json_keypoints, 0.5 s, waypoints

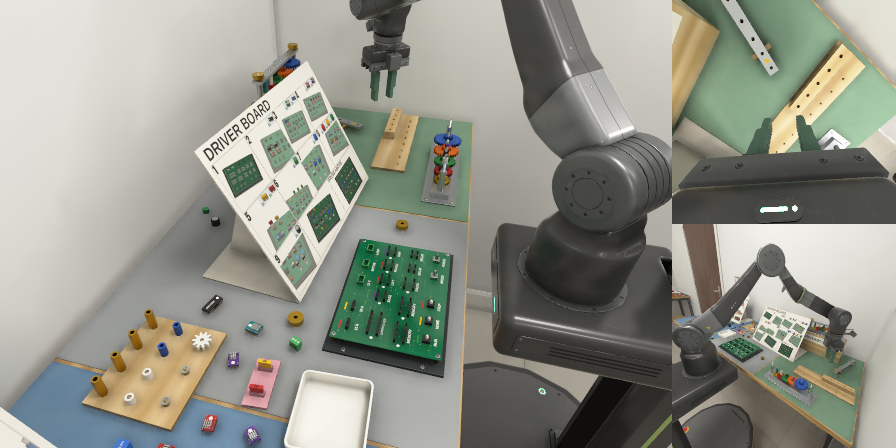R 469 -493 934, 3 -4 -100, -74 -68 0, 34. Camera 305 602 1372, 20 -76 -62, -97 -26 1
{"arm": {"points": [465.5, -488.6, 1053.8, 489.5, -474.8, 933.9, 449.5, -511.7, 934.0]}}

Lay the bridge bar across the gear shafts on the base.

{"arm": {"points": [567.6, -545.5, 1035.6, 588.5, -524.5, 916.1, 568.1, -575.0, 916.1]}}
